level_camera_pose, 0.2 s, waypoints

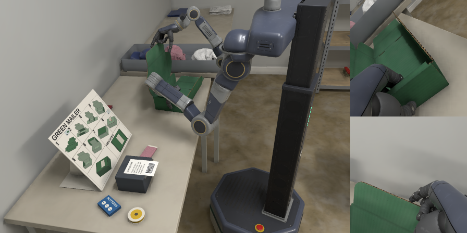R -114 519 1423, -34 88 -33, -93 -25 28, 56, tips 15 -1 125, 15 97 126, 6 44 75, -10 40 66, -22 39 60. L -84 780 1252, 0 100 2, -39 2 -92, 3, tips 16 -45 121, 21 -63 125, 4 -63 124, -13 -63 121, -27 -63 108. Base. Camera 812, -4 56 83, 100 8 0
R471630606466588467407475528056t500500500i500500500m500500500r500500500l500500500 L479695563500600502461502408003t500500500i500500500m500500500r500500500l500500500 B500500500

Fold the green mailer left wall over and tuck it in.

R471629613460584463410470532053t500502500i500500499m500500499 L479698563500600500462501408000t502476487i499518493m500508497r500503499
